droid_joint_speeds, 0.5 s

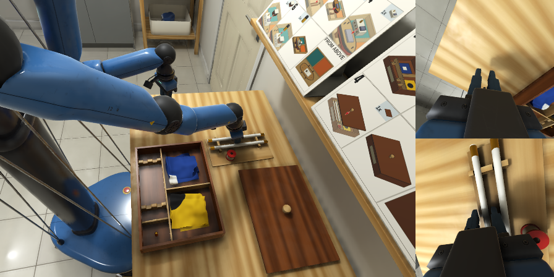R joints -29 39 29 2 -46 26, 624 93 826, 33 21 -92, 7 -98 -20, 30. L joints 10 -16 120 0 -104 19, 327 260 896, 0 0 -100, 48 -88 0, 18. Torso joints 776. Base. Camera 295 -492 1619, 20 58 -79, 98 -16 13

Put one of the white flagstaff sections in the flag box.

[0.00, -0.02, 0.04, -0.01, -0.02, 0.01, 1.00, 0.00, 0.00, 0.00, 0.00, 0.00, 0.00, 0.81, 0.000, 0.000, 0.000, 0.000]
